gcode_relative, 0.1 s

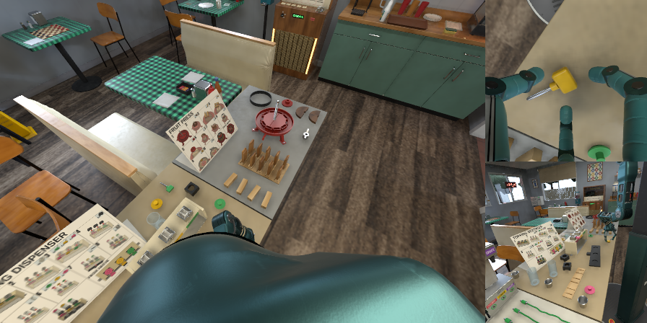R 253 -103 38, 0 0 -100, 72 70 0, 64, tips 0 -40 153, 35 20 153, -35 20 152. Base. Head -25 55. Camera 95 -31 923, 52 -24 -82, -42 -91 0

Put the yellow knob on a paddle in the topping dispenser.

G91 G1 X-0.2 Y0.0 Z-4.8 A0.0 B0.0 C0.0 S62.4
